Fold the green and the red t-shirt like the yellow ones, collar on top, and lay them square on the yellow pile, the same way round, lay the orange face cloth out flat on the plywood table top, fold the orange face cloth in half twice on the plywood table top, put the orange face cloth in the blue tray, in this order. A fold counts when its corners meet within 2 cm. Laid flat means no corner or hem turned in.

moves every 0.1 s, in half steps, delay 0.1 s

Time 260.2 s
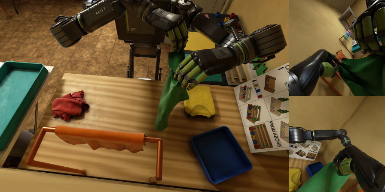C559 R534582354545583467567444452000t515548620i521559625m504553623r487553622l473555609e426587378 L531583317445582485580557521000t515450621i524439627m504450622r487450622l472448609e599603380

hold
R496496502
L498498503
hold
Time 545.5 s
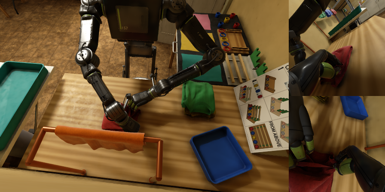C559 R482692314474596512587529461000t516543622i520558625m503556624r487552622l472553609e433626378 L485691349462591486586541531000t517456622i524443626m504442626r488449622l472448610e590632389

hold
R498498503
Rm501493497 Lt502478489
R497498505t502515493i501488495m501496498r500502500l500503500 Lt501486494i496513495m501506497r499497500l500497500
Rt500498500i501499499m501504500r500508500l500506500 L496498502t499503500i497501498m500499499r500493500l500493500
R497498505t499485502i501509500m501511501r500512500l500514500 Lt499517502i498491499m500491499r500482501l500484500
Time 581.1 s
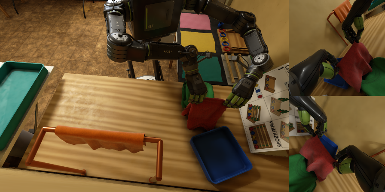C559 R564651339508598479534478409000t519545622i524561627m504556625r487550622l472552609e477592361 L601652335478593472560536572000t512455621i520440626m504442624r487447622l472444609e636615439

R500518542499500502500 L498520540
R501520540497500500500 L501518540499500502500
R501520540 L502518538499500502500
R501518540 L501518540499500502500
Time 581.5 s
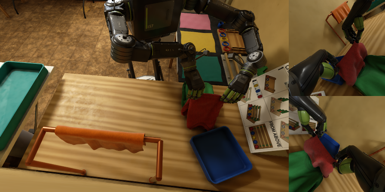C559 R565656348508597478534477409000t519545622i524561627m504556625r487550622l472552609e481595361 L602657344476593471559538571000t512455621i520440626m504442624r487447622l472444609e639618448

R499520539 L498518540497500500500
R499522539498500499500e521510505 L498518540e510504534
R499522539 L499522539499500502500e508504530
R499522539 L500522537
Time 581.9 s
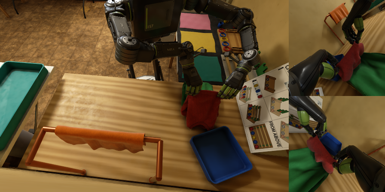C559 R566661356508597478534476409000t519545622i524561627m504556625r487550622l472552609e485597362 L602662352476592469559539571000t512455621i520440626m504442624r487447622l472444609e642619456

R499524536 L502524536499500502500
R500524534 L500524534
R500520527498500499500 L499520529499500502500
R499514522 L499512522
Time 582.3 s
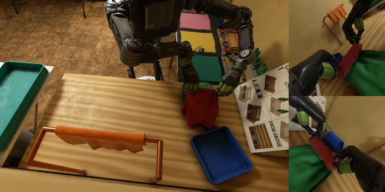C559 R567666363508597477534476409000t519545622i524561627m504556625r487550622l472552609e489602363 L603667359475591468558540571000t512455621i520440626m504442624r487447622l472444609e643621463

R497506510
L498500503
R497498500
hold
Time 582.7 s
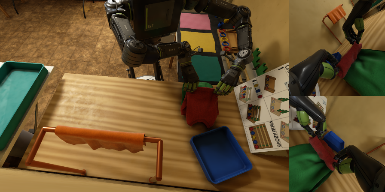C559 R567667365508597477534475409000t519545622i524561627m504556625r487550622l472552609e490603364 L603668361474591468558541571000t512455621i520440626m504442624r487447622l472444609e643621464

hold
hold
L496496502
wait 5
R498502506 L498500506
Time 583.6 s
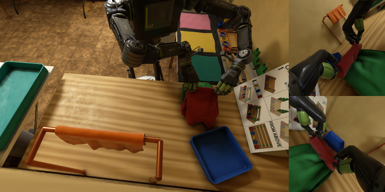C559 R567667365508597477534475409000t519545622i524561627m504556625r487550622l472552609e490603364 L603668361474591469558541571000t512455621i520440626m504442624r487447622l472444609e643621464

R501506513 L501504513500502500500
R503512520 L502508521
R503514524 L503512527
R503516527 L503512530
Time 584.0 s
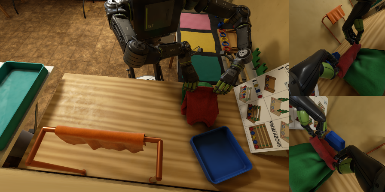C559 R568670368508597477534475409000t519545622i524561627m504556625r487550622l472552609e493605365 L604670365474591469559541570000t512455621i520440626m504442624r487447622l472444609e643621467

R502518528e520512510 L502514528
R500518527 L500514527
R503518527e517526510 L502516528
R500518527e507544507 L502518528
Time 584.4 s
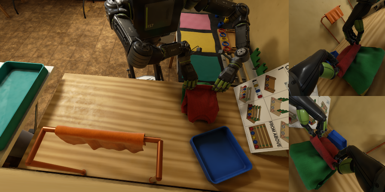C559 R569674374508597477534475409000t519545622i524561627m504556625r487550622l472552609e497609367 L605674371474591469559541570000t512455621i520440626m504442624r487447622l472444609e643621473

R497516528e501552508 L500516527
R500514527e502552511 L500514527
R500516527e505550513 L500516527
R501512523e505536511 L501512523
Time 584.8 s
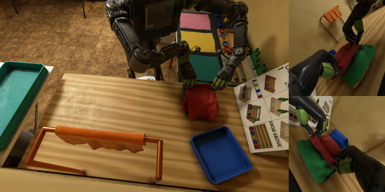C559 R569678380508597477534476409000t519545622i524561627m504556625r487550622l472552609e497620369 L605678376474591469559541570000t513455621i520440626m504442624r487447622l472444609e643622477

R500508517e503528510 L500508517
R497502510
L498500503
hold
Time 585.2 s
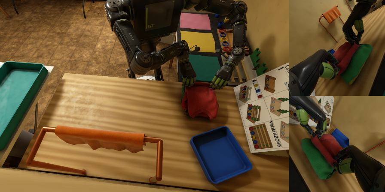C559 R569680382508597477534475409000t519545622i524561627m504556625r487550622l472552609e497624370 L606680378474591469559541570000t513455621i520440626m504442624r487447622l472444609e643622479

hold
R499498502
hold
Rt500522489i496479492m501493497r500501500l500501500 L498498503t505481491i500518493m500506498
R498500503t498510495i497487495m501497498r500505500l500505500e498514503 L498500506t504492497i501511496m500503499r500497500l500497500
R498502506t497490501i497500498m500506500r500510500l500512500e497520505 L498500506t503511502i501497499m500494501r500489500l500491500
R497502508503500500500t497481502i499507499m500511500r500513500l500514500e495524507 L497500505t502518503i501493499m500491501r500490500l500488500
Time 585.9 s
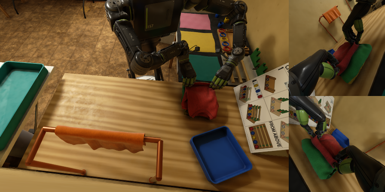C559 R570680382508597477534476409000t518544622i522561627m504557625r487553622l472555609e497626371 L606680379474591469559541570000t513456622i520440626m504442624r487445622l472443609e643622479

Rt497480502i499508499m500511501l500509500e497516505 L498500503t501519503i500491500m500490502r500492500
Rt498486501i500508499r500509500l500507500 Lm500495501r500493500l500493500
Rt499496500i500502499m500502500r500505500 Lt500504500i500498500r500495500
Ri500500501
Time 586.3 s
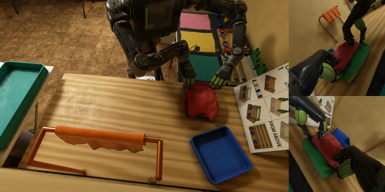C559 R570680383509597478534477409028t515525624i521568625m504568626r487566622l472568609e496628371 L606680379474591469559541570028t515475625i521432625m504433626r487434622l472431610e643622479

Ri500499501 Li500501500
R498498503 L497496505t500499500
R497498510e504512508 L497496510
R500496520e508522513 L500496520501500498500
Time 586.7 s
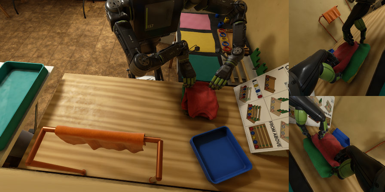C559 R570680384508597478534477409027t515526624i521567626m504568625r487568622l472569609e496629372 L606680380474591469559541570026t515474624i521433625m504433626r487432622l472430610e643621480

R502494528500500500500e509532519 L502492528
R500488527503502502500e508534520 L501486530502500497500
R499478519505500503500e505516511 L499474519506500495500
R499470509506500502500e507488497 L499466509507500493500
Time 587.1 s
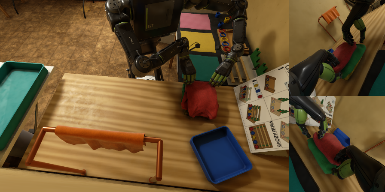C559 R570678389507598480534479408027t515526624i521567626m504568625r487568622l472569609e498634375 L607677386476593471560537571026t515474624i521433625m504433626r487432622l472430610e644617485

R498464503506500502500 L499462502507500493500
R498464503506500502500 L497462500509500494500
R496464502506500502500 L497462500508500496500
R496466502504500501500 L497466500506500495500
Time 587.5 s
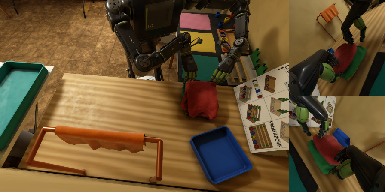C559 R570670389506599485534484407027t515526624i521567626m504568625r487568622l472569609e498631373 L607670386480595477561531573026t515474624i521433625m504433626r487432622l472430610e645613485

R497472500503500502500 L497474500503500495500
R497482500 L497482500502500497500
L497490500
R497496500
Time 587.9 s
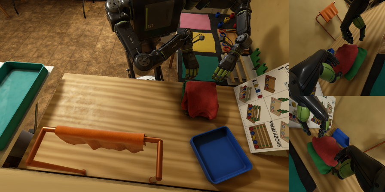C559 R570667389504599486534486407027t515526624i521567626m504568625r487568622l472569609e499629373 L607666386483596479562527574026t515474624i521433625m504433626r487432622l472430610e645612485

R497498500501500498500
hold
hold
hold
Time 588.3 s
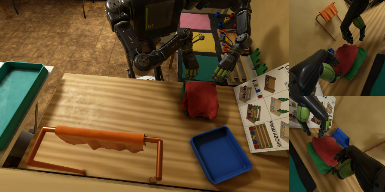C559 R570667389505599487534486407027t515526624i521567626m504568625r487568622l472569609e498629373 L607666386483596479562527574026t515474624i521433625m504433626r487432622l472430610e645612485

R489494492497494500500t500503500i500498500m500497500r500498500l500498500 L500490497501500498500
R478490482494486498500t501505499i500496499m500499500r500494500l500494500 L500482493
R467486471491478496500t500504500i500494500m500496500r500495500l500495500 L502472487504500498500
R458486465489472495500t500503500i500495500m500495500r500495500l500494500 L504468483505500496500
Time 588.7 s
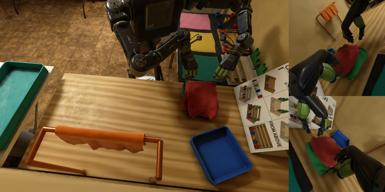C559 R566665386508598483543482411020t515530624i521564625m504566625r487563622l472565609e491627369 L608663384484597480562526574026t515474624i521433625m504433626r487432622l472430610e645612483

R456490461490468493500t500502501i500496500r500495500l500496500e414470463 L504466481505500496500
R459494461490468493500t500503501i500495500m500495500r500495500l500496500 L506466482505500496500
R462496460490470493500t500503500m500495500 L507466480e502494477
R464498462490470490500t500505500 L507468480502500497500e501492474
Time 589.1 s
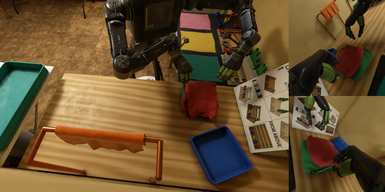C559 R558664377517596478561473426012t515532625i521558626m504559625r487558622l472560609e471622362 L610656380486598483562522575026t515474624i521433625m504433626r487432622l472430610e645611478

R465502460490468490500t500507498i500496499m500498499 L507468480
R465508460493468490500t501512497i500494498m500498499 L505470479503500500500
R465514460491470489500t500501500i500499500m500499500 L505470479504500498500
R467524460492470487500t500502499i500499499m500499500 L504470478
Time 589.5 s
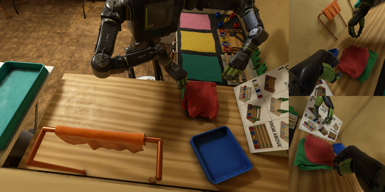C559 R551666368529593477574463444000t516541623i521554624m504556625r487557622l472560609e448619363 L611650375487598486563519575026t515474624i521433625m504433626r487432622l472430610e645611473

R470532459492468487500t499495502i500503501m500501501 L505472476
R470536459493468485500t500497501 L506474475501500498500
R471542457495470487500 L506474475
R473546459495472487500 L503474475501500498500
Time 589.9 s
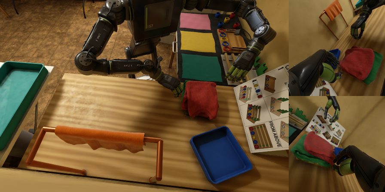C559 R546674358543588480581453465005t515537624i521556625m504557625r487557622l472560609e432622368 L613645370488598487563518576026t515474624i521433625m504433626r487432622l472430610e645610466

R478538469497476488500 L502478480
R484528481499482492500 L503484485
R491514491499490494500 L502490494
hold
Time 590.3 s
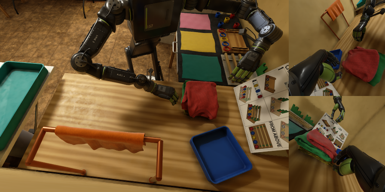C559 R543680353551585485582447477005t515537624i521557625m504557625r487557622l472560609e427627373 L614642366488599487563517576026t515474624i521433625m504433626r487432622l472430610e645610462

hold
hold
R501504498501498498500
R504512498500496497500
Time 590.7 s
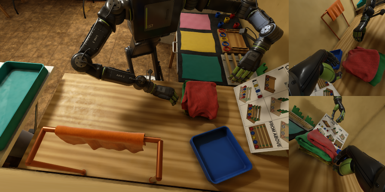C559 R543681353551585486582447477005t515537624i521557625m504557625r487557622l472560609e427628373 L614642366488598487563517576026t515474624i521433625m504433626r487432622l472430610e645610462

R506518499500492497500
R508520499501490496500
R511522495499490494500
R512520497499492494500
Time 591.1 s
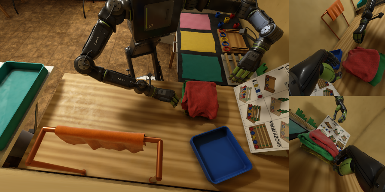C559 R545685352555583489581444483005t515537624i521557625m504557625r487557622l472560609e429634375 L614642366488598487563517576026t515474624i521433625m504433626r487432622l472430610e645610462

R517514497500494497500
R522508496
R525504496
R526502494
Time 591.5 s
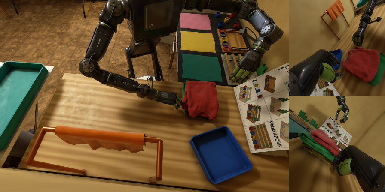C559 R550688351556582490581443485005t515537624i521557625m504557625r487557622l472560609e434637374 L614642366488598487563517576026t515474624i521433625m504433626r487432622l472430610e645610462

R528500495
R528498498
R527498497
R526498499
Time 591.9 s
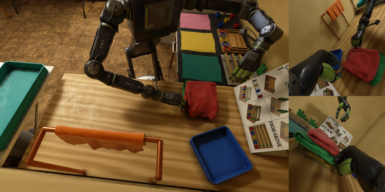C559 R557689350556582490581443485005t515537624i521557625m504557625r487557622l472560609e440638372 L614642366488598487563517576026t515474624i521433625m504433626r487432622l472430610e645610462

R520496500
R514494500
hold
Ri500501500
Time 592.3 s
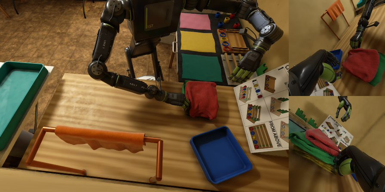C559 R560688350556582490581443485005t515537624i521556625m504557625r487557622l472560609e444638371 L614642366488598487563517576026t515474624i521433625m504433626r487432622l472430610e645610462

R497498500
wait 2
R483498503498498499500
R466496503
R448490504
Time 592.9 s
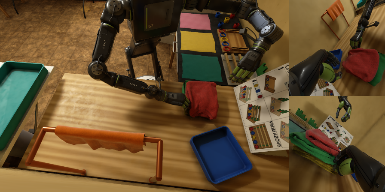C559 R558688350556582490581443486006t515537624i521557625m504557625r487557622l472560609e440638372 L614642366488598487563517576026t515474624i521433625m504433626r487432622l472430610e645610462

R435482505t500497500i500502500m500502500r500503500l501502500
R429472506500506500500
R433464508502510501500t500494500i500506500m500506500r500506500l500506500
R440456509502512504500
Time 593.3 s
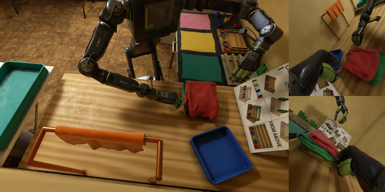C559 R544684351556582488581443484010t515534624i521559625m504559625r487560622l473562609e427632375 L614642366488598487563517576026t515474624i521433625m504433626r487432622l472430610e645610462

R447450506501516506500t500495500i500506500m500506500r500505500l500505500
R455444505503520507500t500494500i500506500m500506500r500506500l500506500e462430498
R460444504503520507500i500505500m500505500
R469452505503518507500t500494500i500505500m500505500r500505500l500505500
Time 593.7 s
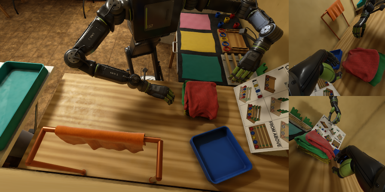C559 R533673352551585483580447473024t515528624i521566625m504566625r487567622l472569609e418619376 L614642366488598487563517576026t515474624i521433625m504433626r487432622l472430610e645610462

R479462505503514507500l500503500
R489478502
Rt500499500
hold
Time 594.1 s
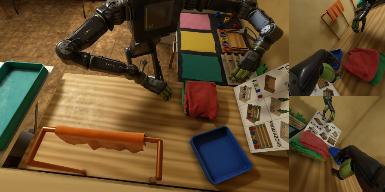C559 R529666353546587480579450465032t515523624i521570625m504570625r487570622l472572609e416613376 L614642366488598487563517576026t515474624i521433625m504433626r487432622l472430610e644610462

hold
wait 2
R500496503
hold
hold
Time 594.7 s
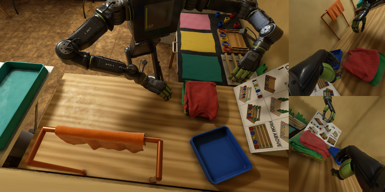C559 R530666353546587480579450466032t515523624i521570625m504570625r487570622l472572609e416613376 L614642366488598487563517576026t515474624i521433625m504433626r487432622l472430610e644610462

hold
B500499496
B500495486
B499489470
B498484455
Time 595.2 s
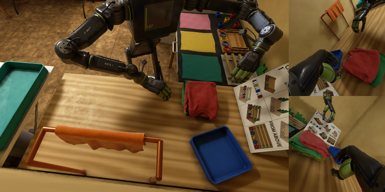C559 R526666352545587479579450463032t515523624i521570625m504570625r487571622l472572609e410613379 L611642363488598487565518574026t515474624i521433625m504433626r487432622l472430610e642610456

B498480444
B498477436
R499498502 B497475431
B497475430
